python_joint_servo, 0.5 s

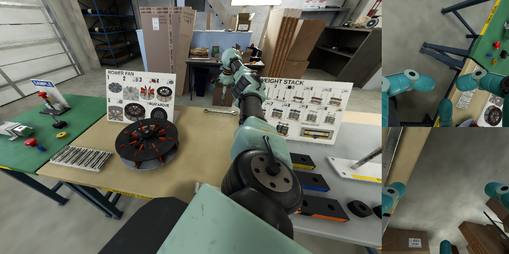R joints 96 74 -74 29 97 -99 48, 375 -850 114, 16 -30 -94, 41 -85 34, 113, tips 0 -64 147, 56 32 147, -56 32 147. L joints 84 63 -46 115 124 -117 -91, 506 316 242, 54 -19 -82, 84 8 54, 30, tips 0 23 132, 20 -12 132, -20 -11 133. Torso joints 224. Base. Head -54 40. Camera 74 -70 489, 45 -61 -65, -81 -59 0
right.servo_j([1.673, 1.295, -1.287, 0.512, 1.692, -1.733, 0.837])
right.gripper.move(0.113)
right.move_thumb(0.000, -0.064, 0.147)
right.move_index(0.056, 0.032, 0.147)
right.move_middle(-0.056, 0.032, 0.147)
left.servo_j([1.461, 1.101, -0.810, 2.015, 2.173, -2.041, -1.584])
left.gripper.move(0.030)
left.move_thumb(0.000, 0.023, 0.132)
left.move_index(0.020, -0.012, 0.132)
left.move_middle(-0.020, -0.011, 0.133)
torso.move(0.224)
base.move(0.000, 0.000, 0.000)
head.move(-0.940, 0.704)

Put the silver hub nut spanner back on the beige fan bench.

finish()
